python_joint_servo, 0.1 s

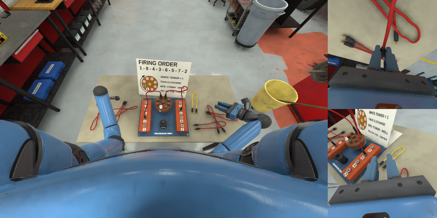R joints 53 -1 114 67 -105 109, 432 -348 221, 66 61 -44, 68 -73 0, 23. L joints 22 12 96 -17 -105 77, 460 432 91, -6 27 -96, -97 -23 0, 14. Torso joints 806. Base. Head 0 63. Camera 93 0 832, 45 0 -89, 0 -100 0
right.servo_j([0.918, -0.012, 1.994, 1.175, -1.831, 1.908])
right.gripper.move(0.023)
left.servo_j([0.376, 0.204, 1.683, -0.291, -1.830, 1.342])
left.gripper.move(0.014)
torso.move(0.806)
base.move(0.000, 0.000, 0.000)
head.move(0.000, 1.099)

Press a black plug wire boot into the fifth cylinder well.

right.servo_j([0.918, -0.012, 1.996, 1.176, -1.832, 1.908])
left.servo_j([0.421, 0.201, 1.739, -0.134, -1.887, 1.365])
left.gripper.move(0.000)
